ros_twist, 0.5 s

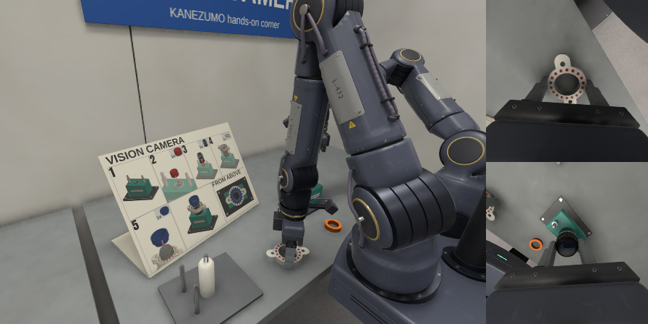R 404 -18 148, 0 0 -100, 80 -60 0, 43. L 266 207 14, 0 0 -100, -72 69 0, 73. Base. Camera -56 605 486, 73 -55 -40, -59 -80 3

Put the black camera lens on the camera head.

right_twist: {linear: {x: -0.001, y: 0.000, z: -0.022}, angular: {x: 0.00, y: 0.00, z: -0.31}}
right_gripper: {position: 0.033}
left_twist: {linear: {x: 0.000, y: 0.000, z: 0.000}, angular: {x: 0.00, y: 0.00, z: 0.00}}
left_gripper: {position: 0.063}
cmd_vel: {linear: {x: 0.000, y: 0.000}, angular: {z: 0.000}}
